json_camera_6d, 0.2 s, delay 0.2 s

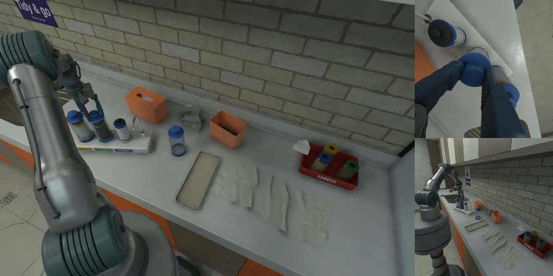R -531 -102 990, -1 65 76, -89 34 -30, 40. Base. Camera 901, 1 -65 -76
{"arm": {"position": [-0.531, -0.102, 0.990], "rotation": [0.452, 0.679, -0.578, -0.892, 0.336, -0.303], "gripper": 0.040}, "base": [0.000, 0.000, 0.000]}

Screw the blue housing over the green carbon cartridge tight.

{"arm": {"position": [-0.532, -0.109, 0.997], "rotation": [-0.019, 0.758, -0.652, -1.000, -0.023, 0.002], "gripper": 0.031}, "base": [0.000, 0.000, 0.000]}
